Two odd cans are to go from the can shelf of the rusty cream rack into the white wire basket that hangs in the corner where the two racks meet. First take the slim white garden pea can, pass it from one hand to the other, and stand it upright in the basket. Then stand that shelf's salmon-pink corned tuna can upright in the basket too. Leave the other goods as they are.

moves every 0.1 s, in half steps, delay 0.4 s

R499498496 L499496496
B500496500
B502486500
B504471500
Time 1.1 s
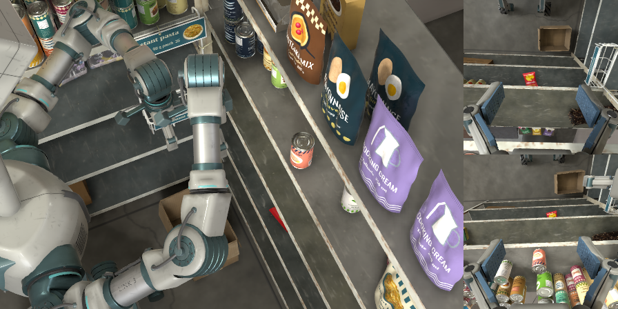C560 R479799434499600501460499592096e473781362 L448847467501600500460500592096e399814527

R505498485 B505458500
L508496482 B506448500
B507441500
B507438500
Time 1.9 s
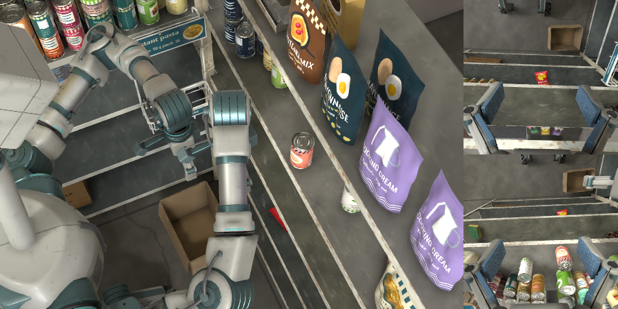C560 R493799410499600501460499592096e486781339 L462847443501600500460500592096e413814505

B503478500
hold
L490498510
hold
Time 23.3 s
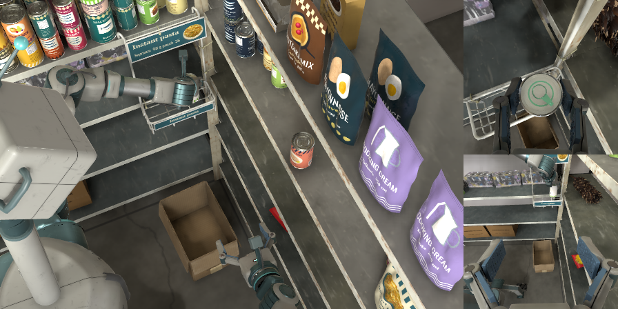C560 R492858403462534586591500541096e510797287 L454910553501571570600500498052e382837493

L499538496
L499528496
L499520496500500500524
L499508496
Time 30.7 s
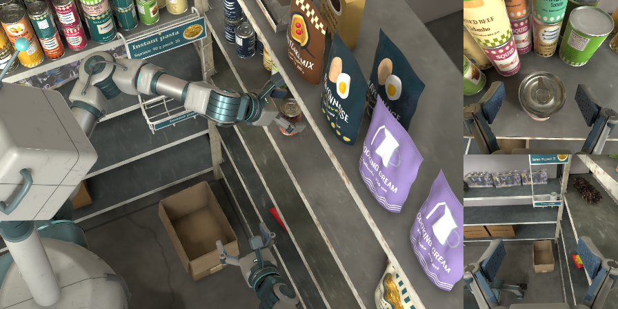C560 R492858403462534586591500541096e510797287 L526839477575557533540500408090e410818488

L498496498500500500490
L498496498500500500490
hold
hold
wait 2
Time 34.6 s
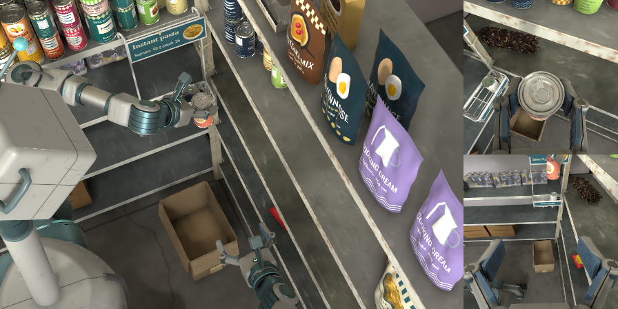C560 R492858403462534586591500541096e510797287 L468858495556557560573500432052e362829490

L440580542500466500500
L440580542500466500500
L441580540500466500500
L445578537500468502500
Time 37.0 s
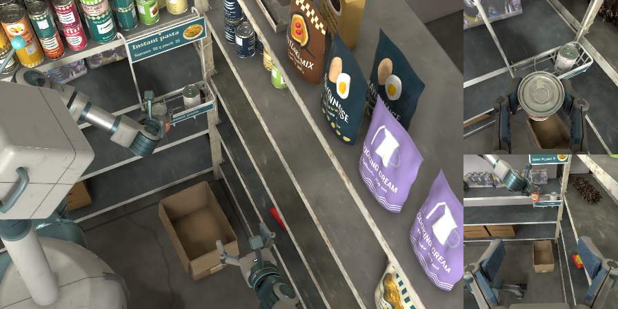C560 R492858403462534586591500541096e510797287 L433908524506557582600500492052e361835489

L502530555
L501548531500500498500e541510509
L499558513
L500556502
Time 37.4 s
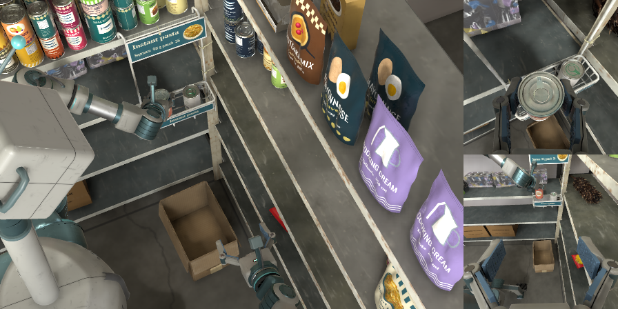C560 R492858403462534586591500541096e510797287 L434910539506557582600500493052e362835490

L497552495e546510506
L497540495e553500507
L499526496e544498504
L499520496500500502524e535502502
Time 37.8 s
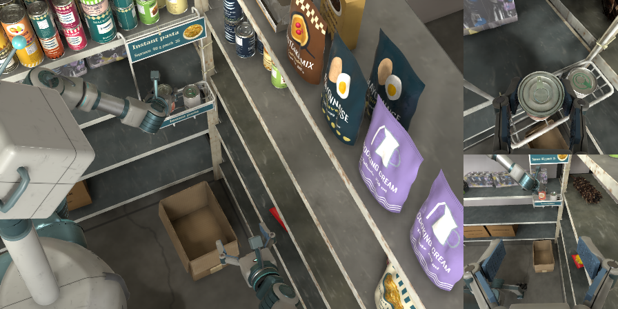C560 R492858403462534586591500541096e510797287 L434920548506557582600500493052e369837491

L497510497
hold
hold
hold
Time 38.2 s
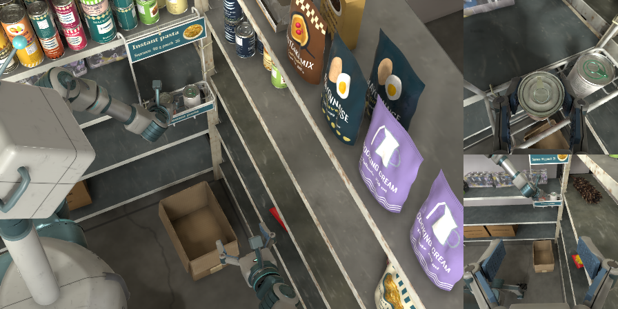C560 R492858403462534586591500541096e510797287 L434930548506557582600500492052e378838492

L500496498
hold
hold
hold
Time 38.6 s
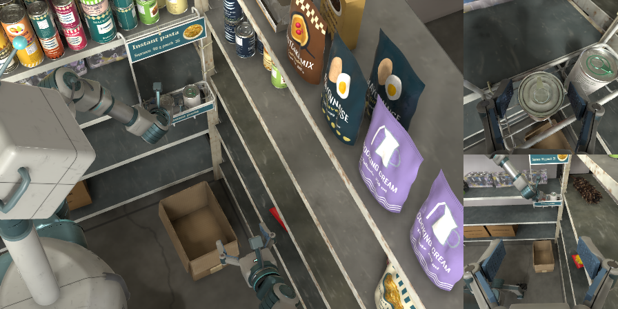C560 R492858403462534586591500541096e510797287 L434932548506557582600500492076e380838492

L499484486
L498468472
L495452458e475482499
L496442448500500498506
L496436437
L493436432500500500514
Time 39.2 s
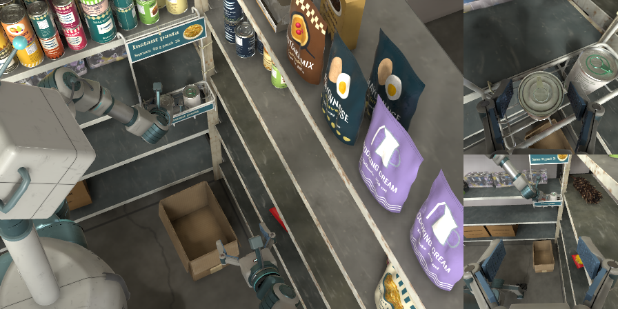C560 R492858403462534586591500541096e510797287 L434931547506557582600500492076e379838492

L494436430
L495442433500498502507
L496452446
L498468462
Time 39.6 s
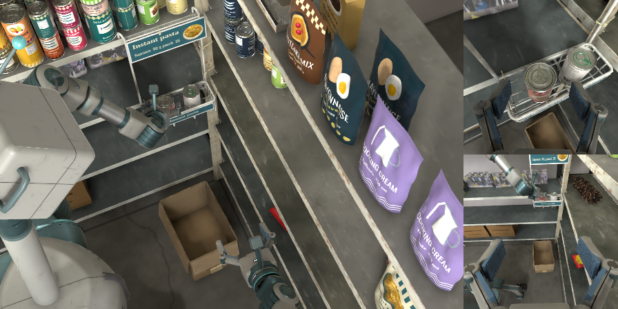C560 R492858403462534586591500541096e510797287 L433920536507558581600499492082e370834491

L498482480502500500500
hold
hold
hold
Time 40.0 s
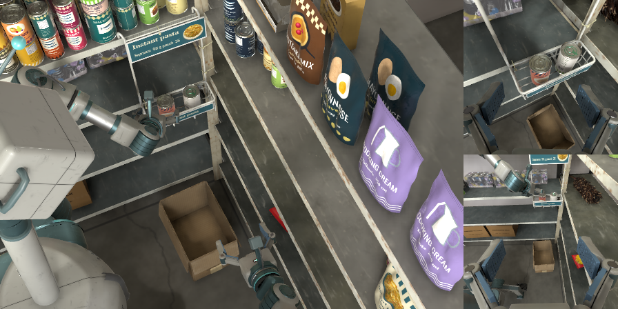C560 R492858403462534586591500541096e510797287 L432908523506558581600500493096e362834490

hold
hold
L499498496
hold
hold
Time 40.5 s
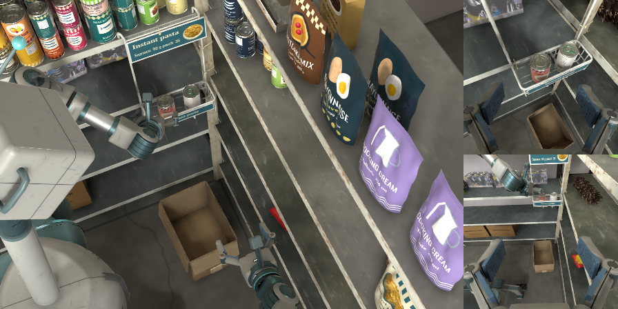C560 R492858403462534586591500541096e510797287 L432907520506557582600500493096e361834489

hold
hold
hold
hold
hold
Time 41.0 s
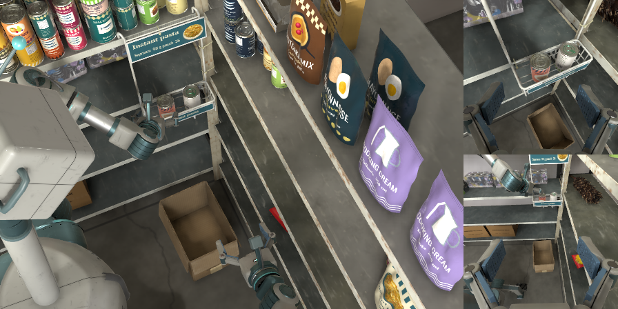C560 R492858403462534586591500541096e510797287 L432907520506557582600500493096e361834490

hold
hold
hold
hold
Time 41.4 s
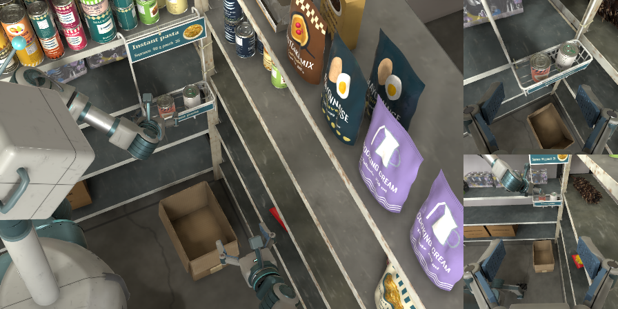C560 R492858403462534586591500541096e510797287 L432907520506557582600500493096e361834490

hold
hold
hold
hold
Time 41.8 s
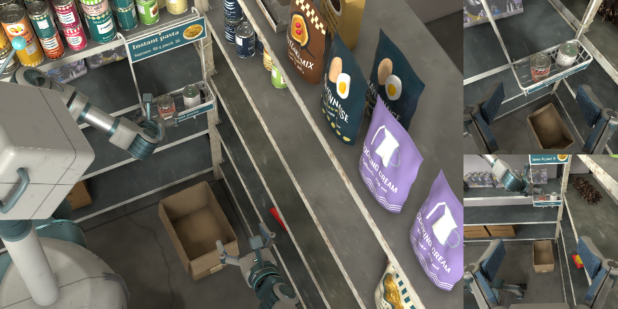C560 R492858403462534586591500541096e510797287 L432907520506557582600500493096e361834490

done
